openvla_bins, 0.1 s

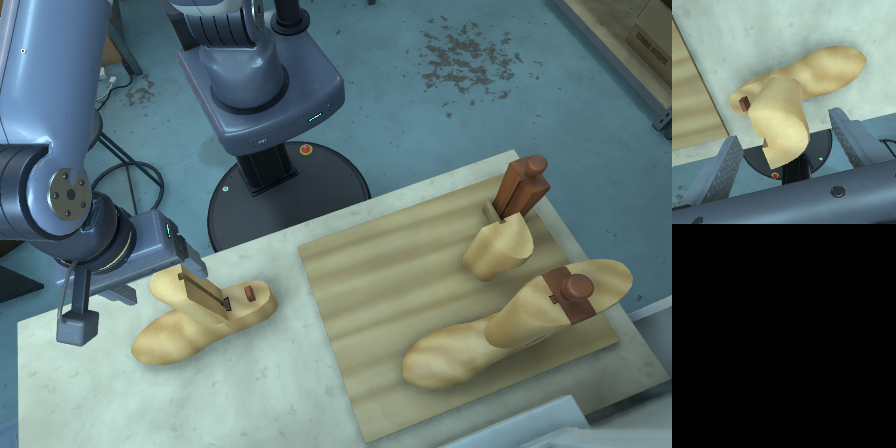R -212 71 519, 10 42 90, -94 35 -6, 82. Base. Camera 708, -7 -44 -90

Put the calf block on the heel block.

132 124 121 128 130 131 189 128 128 128
